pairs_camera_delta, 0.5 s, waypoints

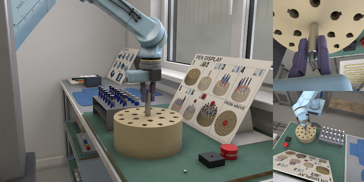R 43 20 812, 0 98 20, 93 -8 36, 18. Camera 350, 0 -98 -20

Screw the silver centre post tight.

position x=+1 y=+1 z=-6 rotation rx=+0.3 ry=+22.2 rz=+4.6 grip=-2
